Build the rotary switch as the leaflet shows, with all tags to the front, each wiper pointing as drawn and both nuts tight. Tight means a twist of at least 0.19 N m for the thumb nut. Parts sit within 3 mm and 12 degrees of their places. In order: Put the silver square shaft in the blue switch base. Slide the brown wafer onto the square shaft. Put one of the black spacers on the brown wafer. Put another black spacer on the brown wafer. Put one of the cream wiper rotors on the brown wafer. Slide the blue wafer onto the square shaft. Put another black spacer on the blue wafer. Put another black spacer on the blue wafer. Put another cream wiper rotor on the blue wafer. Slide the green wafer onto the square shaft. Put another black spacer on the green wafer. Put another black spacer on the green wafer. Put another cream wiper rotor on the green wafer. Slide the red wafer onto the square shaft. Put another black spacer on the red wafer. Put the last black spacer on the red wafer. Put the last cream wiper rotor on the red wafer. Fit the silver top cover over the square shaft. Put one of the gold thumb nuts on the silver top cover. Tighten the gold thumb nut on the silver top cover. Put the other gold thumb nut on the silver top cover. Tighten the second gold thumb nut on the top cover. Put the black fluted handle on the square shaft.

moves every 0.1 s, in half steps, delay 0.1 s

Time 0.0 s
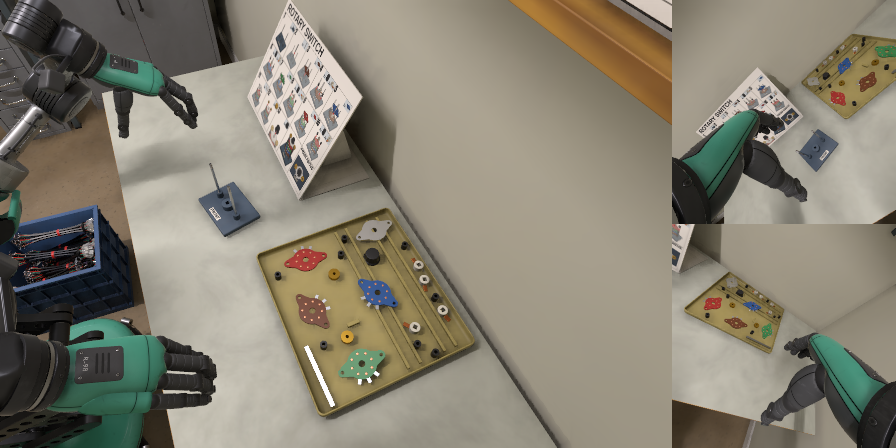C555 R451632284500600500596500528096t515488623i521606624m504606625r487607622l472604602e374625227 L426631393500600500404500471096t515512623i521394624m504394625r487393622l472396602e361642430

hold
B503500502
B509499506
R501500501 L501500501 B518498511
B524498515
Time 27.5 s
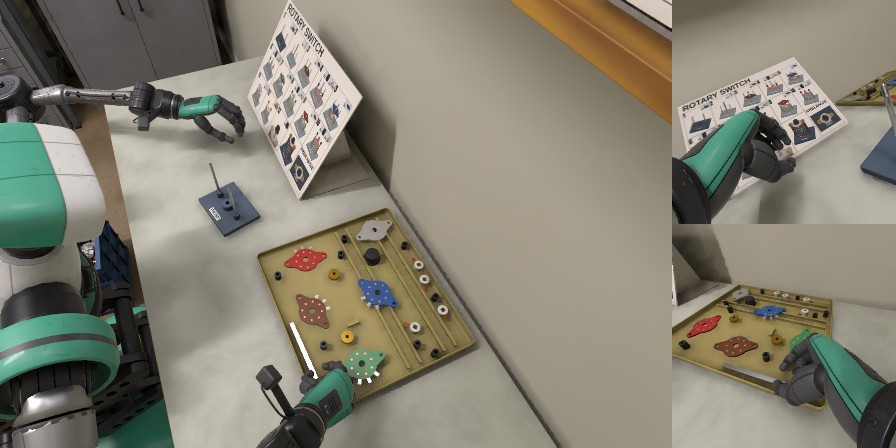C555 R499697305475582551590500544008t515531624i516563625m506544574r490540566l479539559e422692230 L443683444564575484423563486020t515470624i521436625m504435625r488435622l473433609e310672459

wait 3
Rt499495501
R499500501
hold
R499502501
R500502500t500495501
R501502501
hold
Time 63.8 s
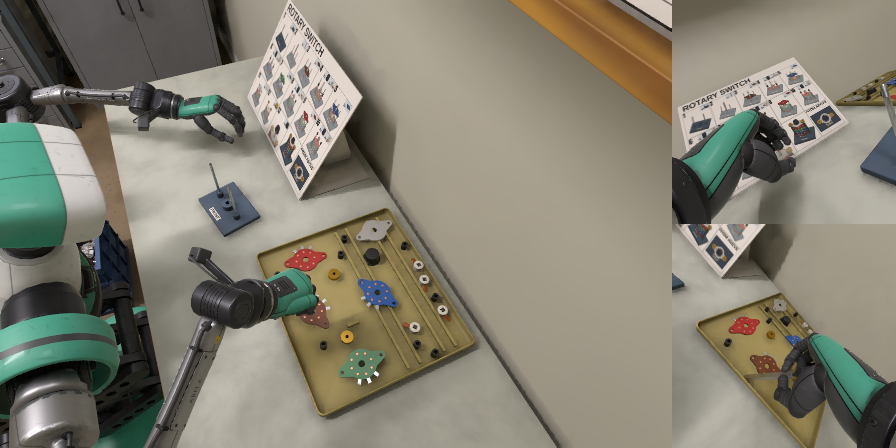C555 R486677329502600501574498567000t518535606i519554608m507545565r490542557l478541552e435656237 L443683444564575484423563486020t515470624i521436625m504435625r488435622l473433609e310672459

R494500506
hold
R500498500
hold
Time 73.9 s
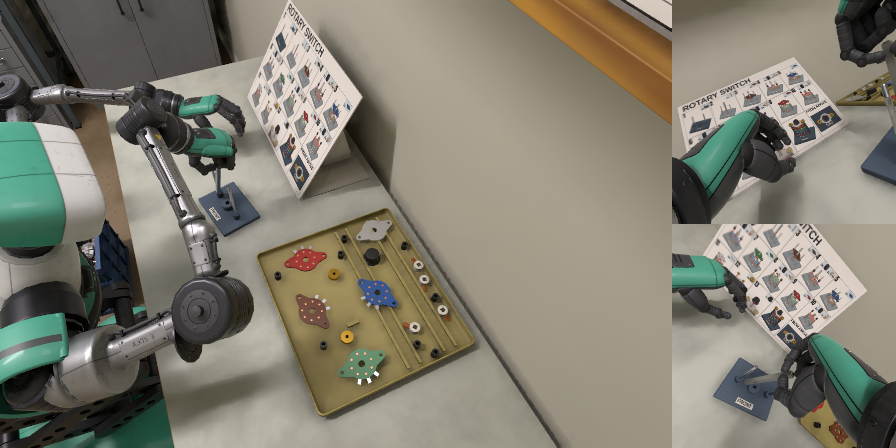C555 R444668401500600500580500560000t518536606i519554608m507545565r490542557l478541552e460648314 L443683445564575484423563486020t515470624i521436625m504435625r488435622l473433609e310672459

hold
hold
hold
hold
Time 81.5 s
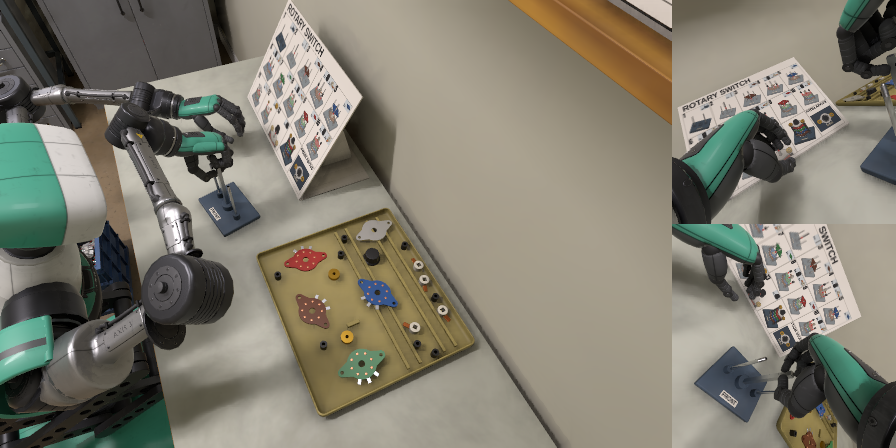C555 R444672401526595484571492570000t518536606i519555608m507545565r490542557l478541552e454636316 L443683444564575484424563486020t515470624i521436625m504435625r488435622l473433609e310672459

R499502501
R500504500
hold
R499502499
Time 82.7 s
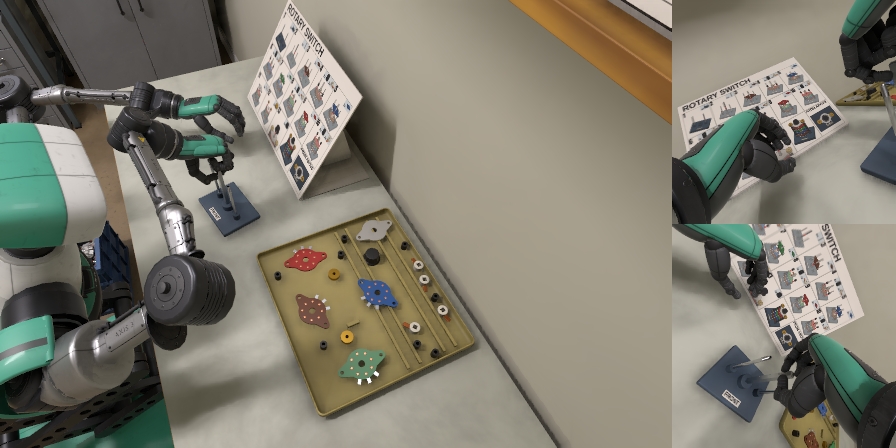C555 R444674401526595484571492570000t518535607i519554608m507545565r490542558l478541553e454637316 L443683444564575484423563486020t515470624i521436625m504435625r488435622l473433609e310672459

Rt500503499m500500502r500499502
R500502500
R501504501
R500504500
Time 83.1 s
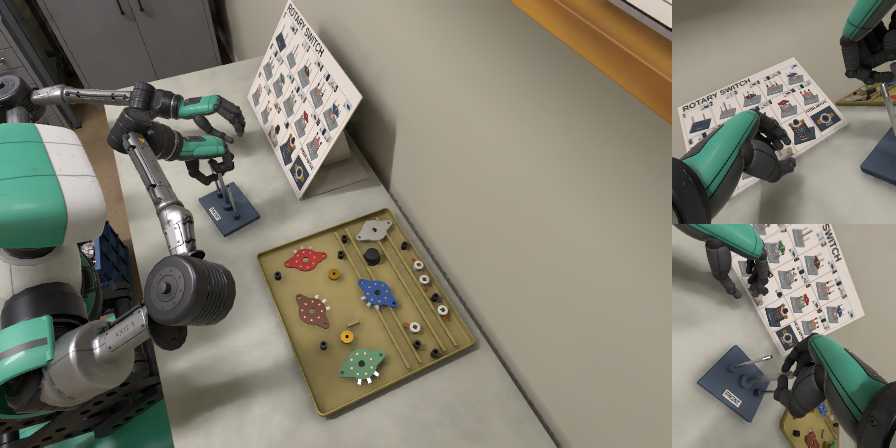C555 R444674401526595484571492570000t518535606i519554608m507544567r490541560l479540554e454637316 L443683444564575484424563486020t515470624i521436625m504435625r488435622l473433609e310672459

R500500500
hold
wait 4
Rm500500501
Rt500501500i500499500
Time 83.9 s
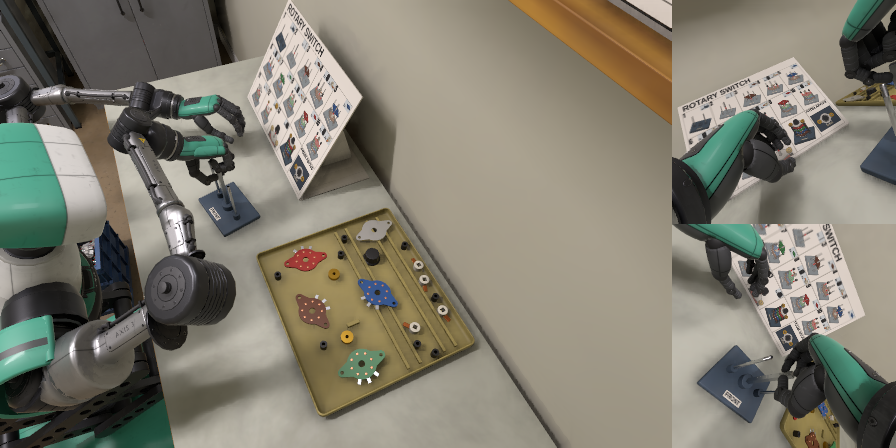C555 R444674401526595484571492570000t517535606i519554608m507544568r490541560l479540554e454637316 L443683444564575484424563486020t515470624i521436625m504435625r488435622l473433609e310672459

Rt500499500i500501500m500500499
Rm500500499
Rt500498500i500502500
Rt500497501i499502500
Rt500495501i499504500
Rt500497500i499506500m500499503r500500502l500500502
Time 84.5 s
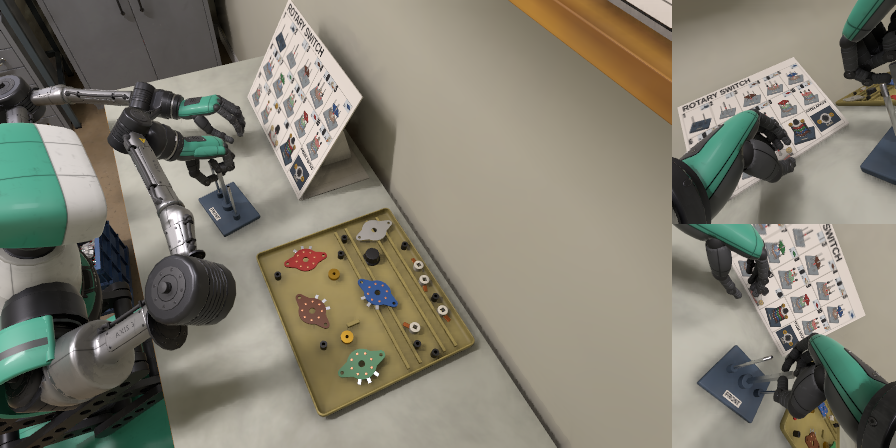C555 R444674401526595484571492570003t517533607i519557608m507544567r490541560l479540554e454637316 L443683444564575484423563486020t515470624i521436625m504435625r488435622l473433609e310672459

Rt500500499m500499505l500500503
Rt500501499m500500505
Rm499500504r500500502
Rr500500502l500500502
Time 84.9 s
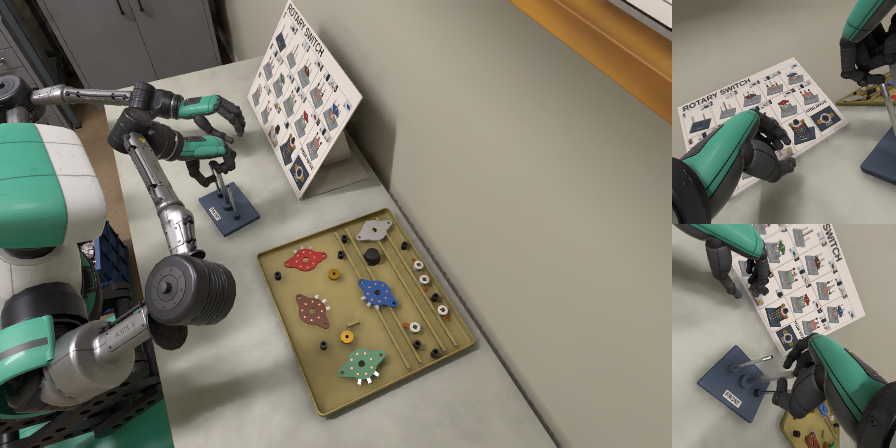C555 R444674401526595484571492570007t517531606i518562608m507543571r490541562l479540557e454637316 L443683444564575484424563486020t515470624i521436625m504435625r488435622l473433609e310672459

Rm499500503r500500502
Rm500501503r500500502
Rm500501503l500499501
Rm500501503
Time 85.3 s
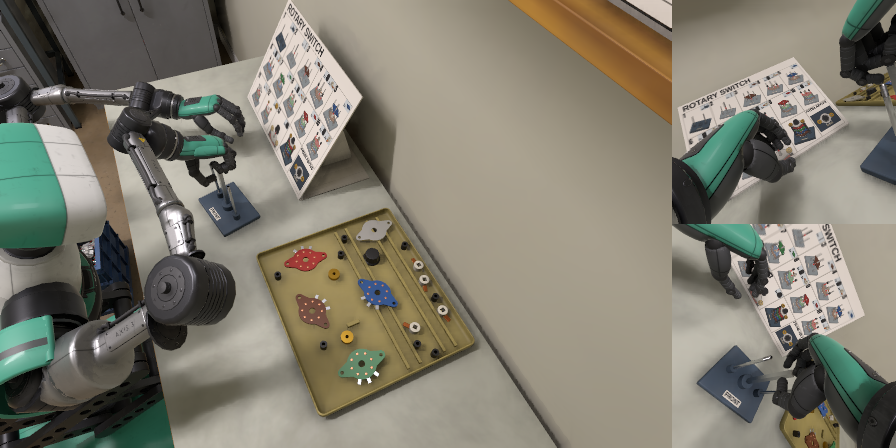C555 R444674401526595484571492570007t517531606i518563608m506543573r490541565l479540559e454637316 L443683444564575484424563486020t515470624i521436625m504435625r488435622l473433609e310672459

Rm500500503r500499501
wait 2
R500500497t500496500i500504500
R500496497501500501500t500491501i499509499
R499492499503498506500t497486501i498514499
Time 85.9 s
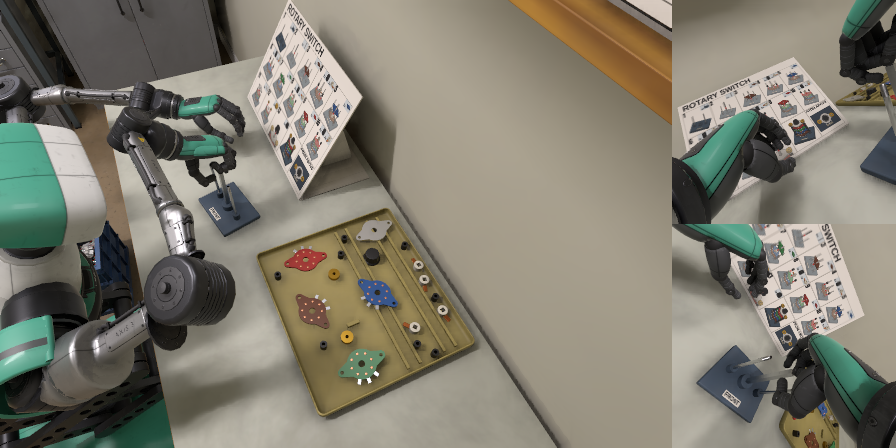C555 R444673401526595485571492570013t517528606i518567608m506544576r490540566l478539559e454637315 L443683444564575484423563486020t515470624i521436625m504435625r488435622l473433609e310672459

R499486499504498510500t498485506i498516506
R499482499506498511500t497488505i498511506m500500499
R501478499507498513500t499493504m500500498
R501478499507498513500
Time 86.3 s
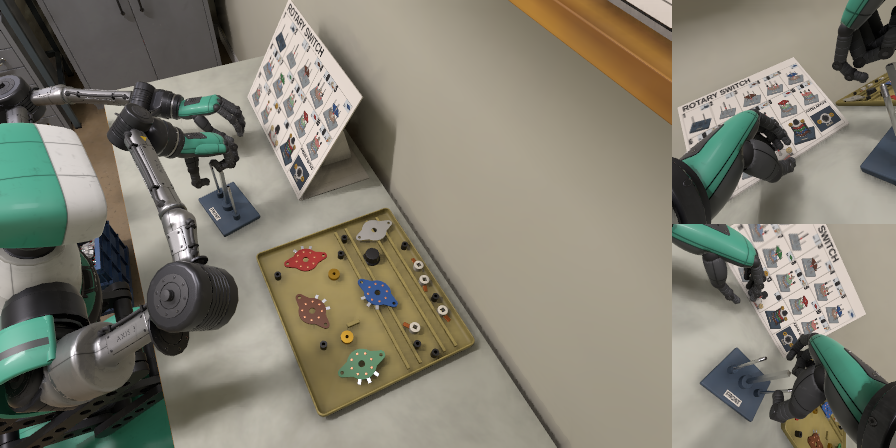C555 R444671401520597488571494571035t515513612i515582613m506544576r490540566l478539559e455638314 L443683444564575484424563486020t515470624i521436625m504435625r488435622l473433609e310672459

R501478499507498513500
R499476499507496513500t501500500
R499476499507496513500
R500478497507498513500
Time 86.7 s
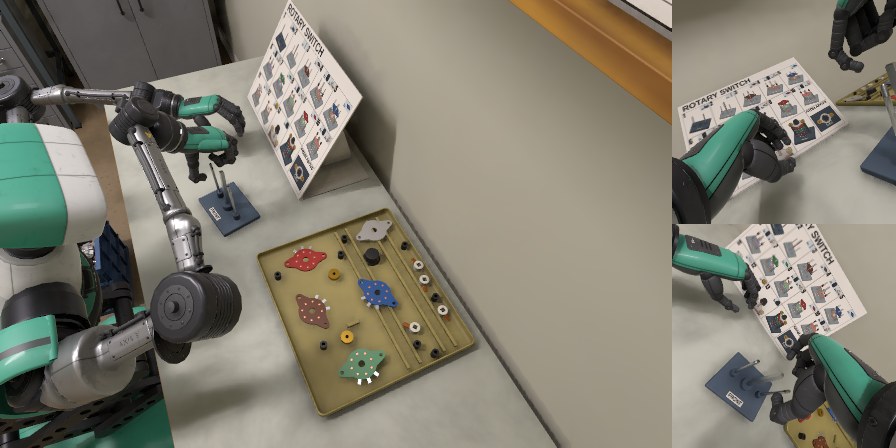C555 R443666401510599494569497572037t515511612i515582613m506544574r490540566l478539559e457639310 L443683444564575484424563486020t515470624i521436625m504435625r488435622l473433609e310672459

R500480497507498513500
R500482497506498511500
R500484497504498510500
R500488497504498507500
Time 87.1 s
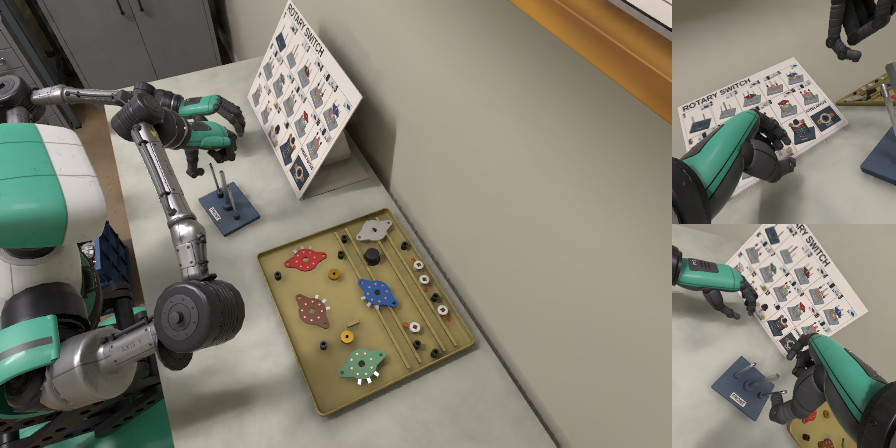C555 R443662400503600498569499573037t515511612i515582613m506544574r490540566l478539559e458640309 L443683444564575484423563486020t515470624i521436625m504435625r488435622l473433609e310672459

R500492500
R500496500500500503500
hold
hold
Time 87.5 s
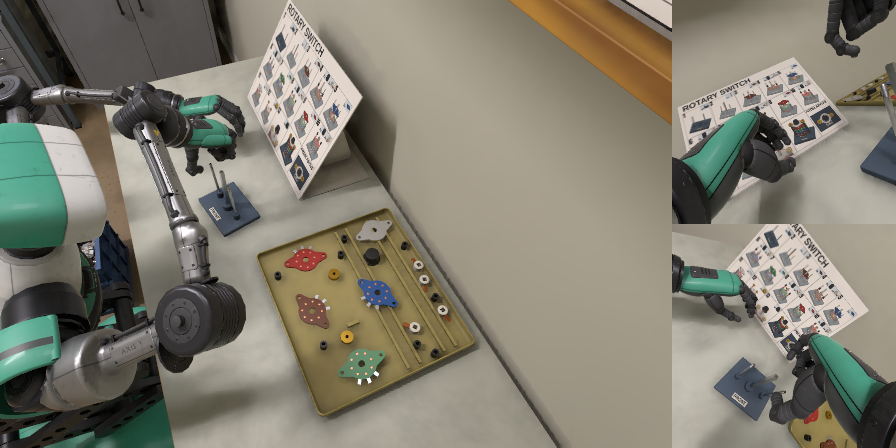C555 R443661400500600500568500573037t515511612i515582613m506544574r490540566l478539559e459641308 L443683444564575484424563486020t515470624i521436625m504435625r488435622l473433609e310672459

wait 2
R507500493500504500500
R518500484500510500500
R531502474500518500500e502496474
R539502468500524500500
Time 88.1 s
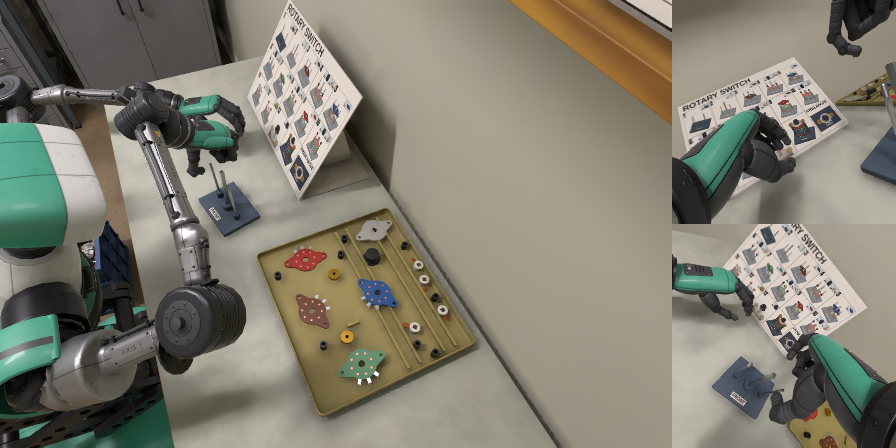C555 R445661399500600500571500571037t515511612i515582613m506544574r490540566l478539559e459641307 L443683444564575484424563486020t515470624i521436625m504435625r488435622l473433609e310672459

R547502459500528500500
R553502454500532500500
R551504452500534500500
R547506454499534499500
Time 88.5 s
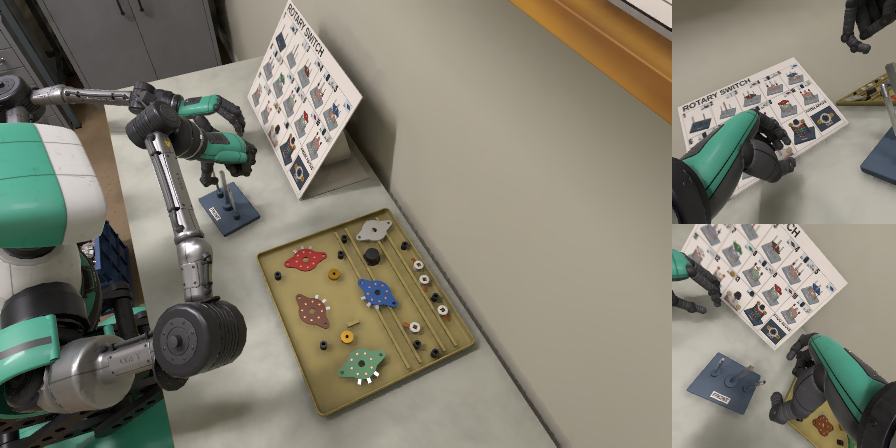C555 R454662391499600500583500556037t515511612i515582613m506544574r490540566l479539559e460641300 L443683444564575484424563486020t515470624i521436625m504435625r488435622l473433609e310672459

R540510458499534499500
R537510461499534499500e498496476
R533512462500534500500e497494477
R532512461500534500500e494490478
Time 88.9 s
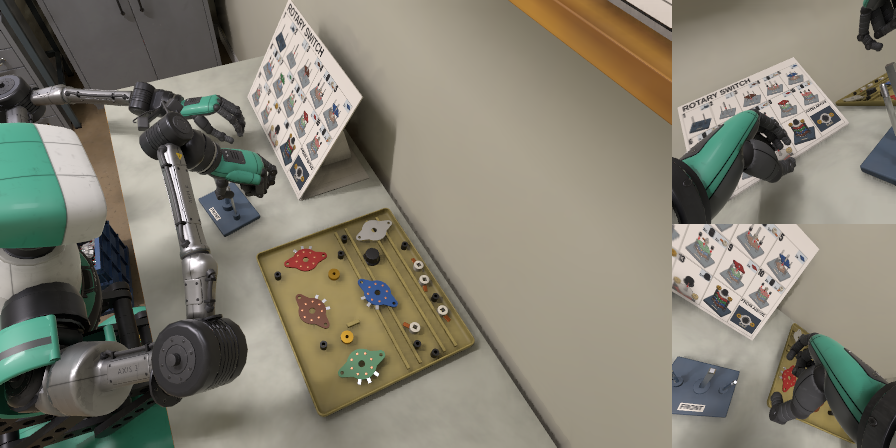C555 R463664382500600500594500534037t515511612i515582613m506544574r490540566l479539559e460642294 L443683444564575484423563486020t515470624i521436625m504435625r488435622l473433609e310672459

R530516463499534499500e492486479
R529516464499534499500e494488483
R526518467500534500500e495496487
R527524465500534500500e495496487
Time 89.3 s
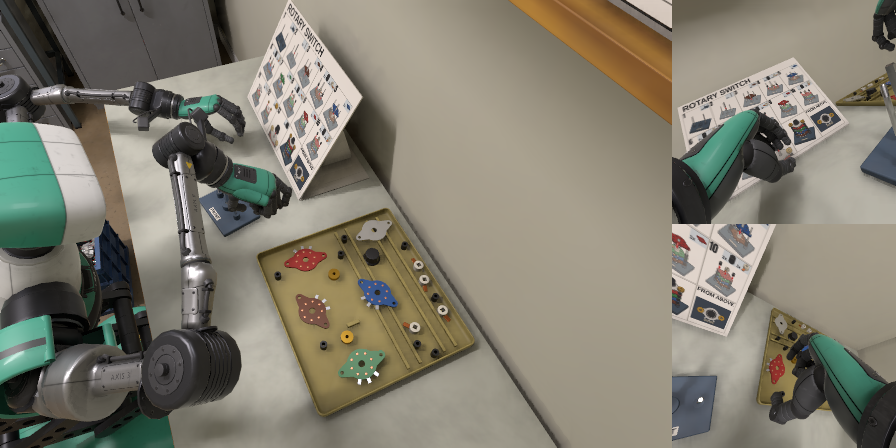C555 R470667374500600500600500510037t515511612i515582613m506544574r490540566l479539559e459639290 L443683444564575484424563486020t515470624i521436625m504435625r488435622l473433609e310672459

R528526468500534500500e494490489
R522518468500534500500e493486490
R518524467499534501500
R522528468497534500500
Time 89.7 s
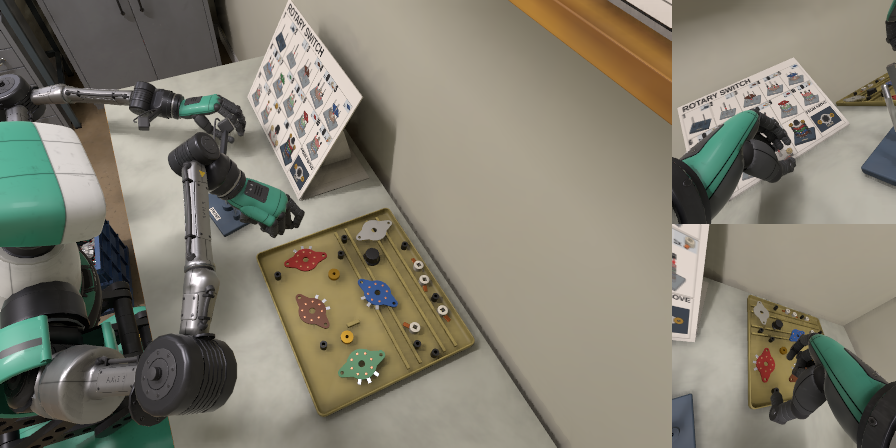C555 R475672368500600501599500485037t515511612i515582613m506544574r490540566l479539559e458638287 L443683444565575484424563486020t515470624i521436625m504435625r488435622l473433609e310671459

R523526473499534499500e497498497
R522528471500534500500e493490496
R519526471500534500500e497494497
R518522473500534500500
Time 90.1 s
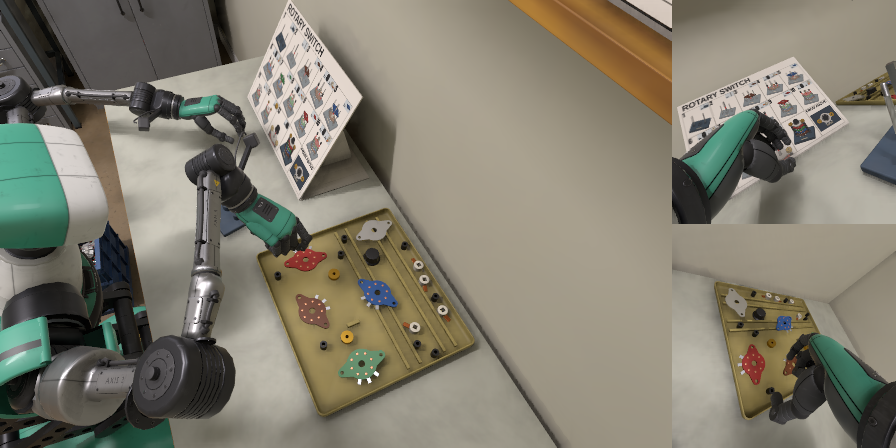C555 R480678361500600500592500461037t515511612i515582613m506544574r490540566l479539559e458638286 L443683445564575484423563486020t515470624i521436625m504435625r488435622l473433609e310673459

R516524471499534499500e499496501
R518526470499534499500e494490500
R516522471500534500500e496494499
R515518473500534500500e500502500
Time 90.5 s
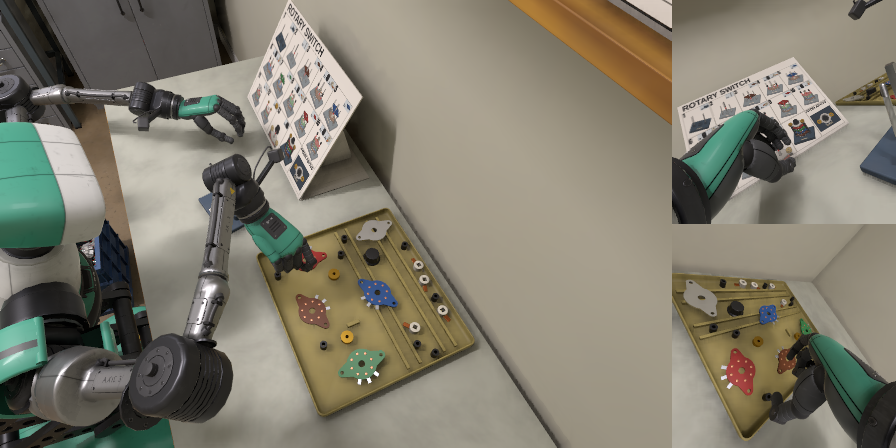C555 R484683355500600500580500440037t515511612i515582613m506544574r490540566l479539559e457637286 L443683444564575484423563486020t515470624i521436625m504435625r488435622l473433609e310672459

R515518473500534500500e499498504
R516514474500534500500e494490506
R516514474500534500500e496492504
R514516474499534501500
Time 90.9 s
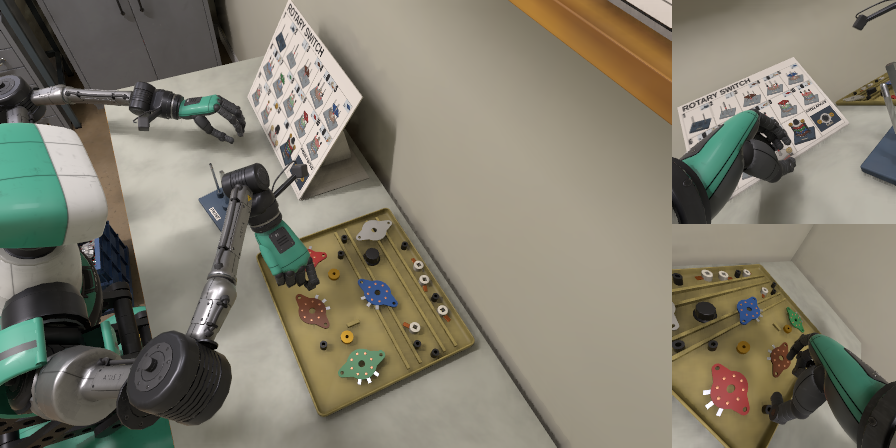C555 R487687350500600500563500422037t515511612i515582613m506544574r490540566l479539559e457636286 L443683444564575484423563486020t515470624i521436625m504435625r488435622l473433609e310672459

R514516474500534500500
R515516476500534500500e503506503
R515516476500534500500e500498503
R515514476500534500500e499496504
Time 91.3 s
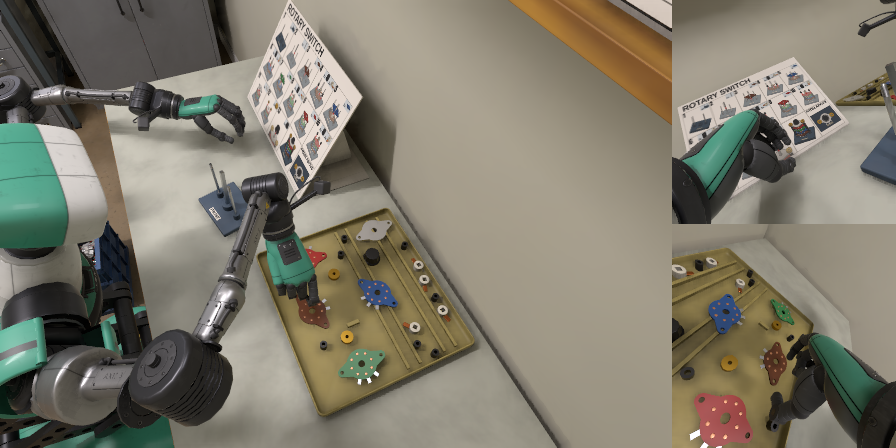C555 R490691344500600500539500408037t515511612i515582613m506544574r490540566l479539559e457637287 L443683444564575484423563486020t515470624i521436625m504435625r488435622l473433609e310673459

R512512473500534500500e500496503
R511516474500534500500e500502503
R509510481500530500500e499498504
R507508484499524501500e500500506
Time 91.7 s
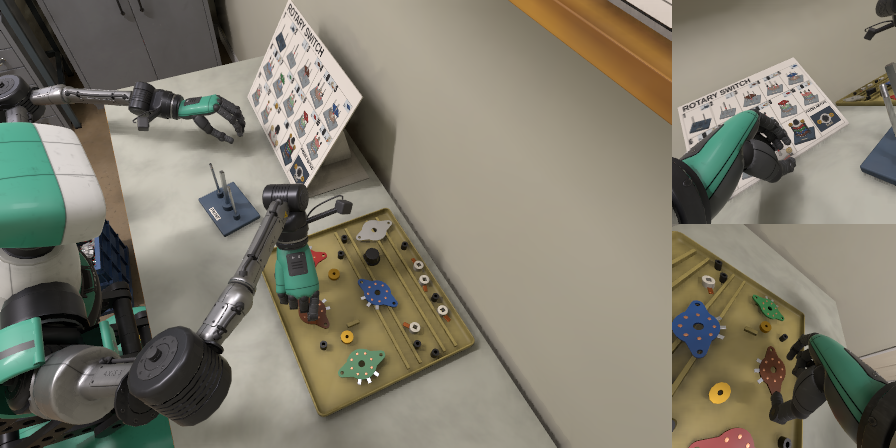C555 R493694339500600501515501401037t515511612i515582613m506544574r490540566l479539559e457637287 L443683444564575484423563486020t515470624i521436625m504435625r488435622l473433609e310673459

R505500489500518500500e499496504
R503502491500512500500
R503502497500506500500
hold
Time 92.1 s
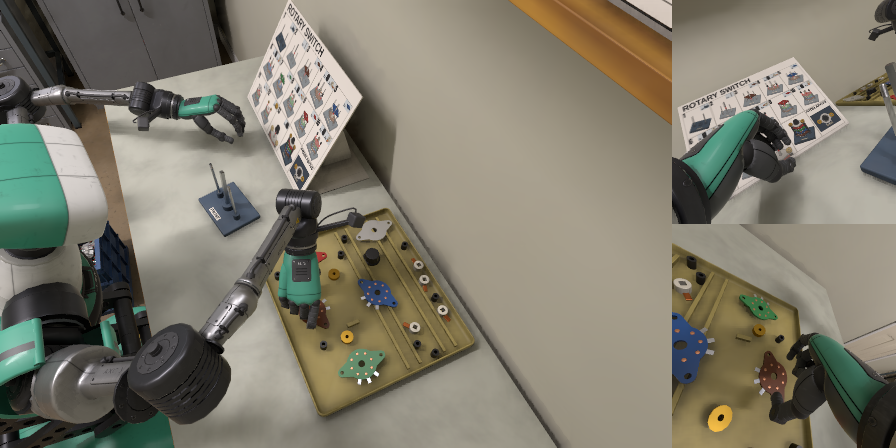C555 R494695337500600500503500400037t515511612i515582613m506544574r490540566l479539559e457637288 L443683444564575484423563486020t515470624i521436625m504435625r488435622l473433609e310673459

hold
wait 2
R499502499
R500504500
R500506500499500499500
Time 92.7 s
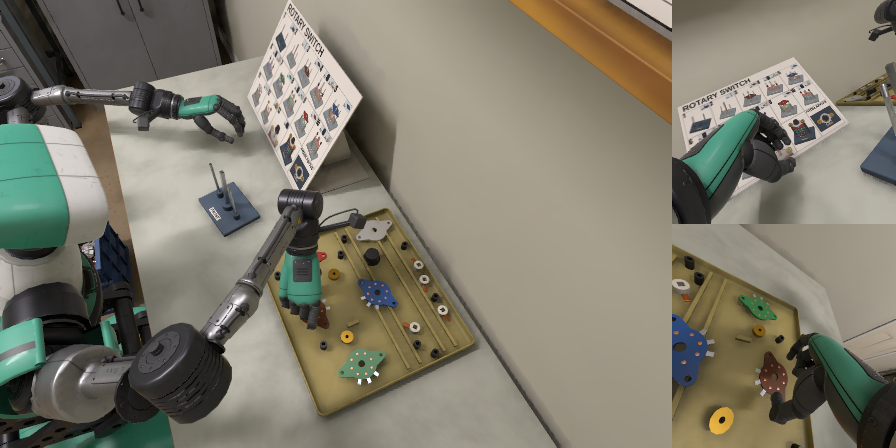C555 R494695337500600500503500400037t515511612i515582613m506544574r490540566l479539559e457637288 L443683444564575484423563486020t515470624i521436625m504435625r488435622l473433609e310673459

R500508500
R500512500497500500500
R500514500
R500514500
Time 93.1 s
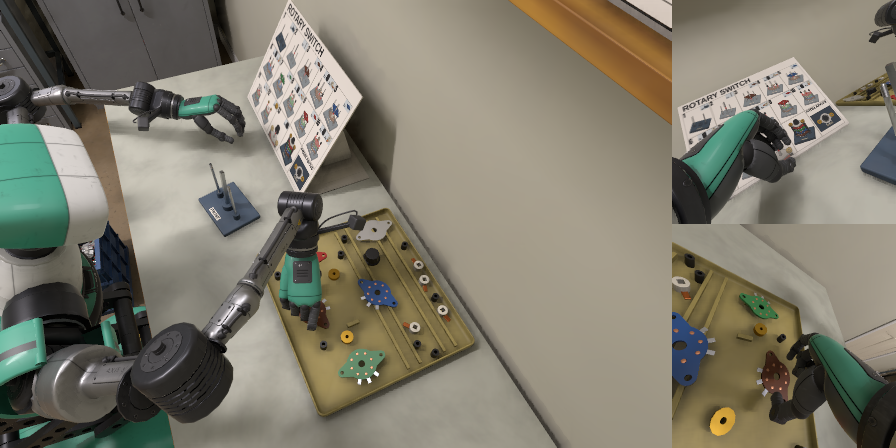C555 R494697337500600499503499400037t515511612i515582613m506544574r490540566l479539559e458638289 L443683444564575484423563486020t515470624i521436625m504435625r488435622l473433609e310673459

R500510500
R499506499
R499504499
hold
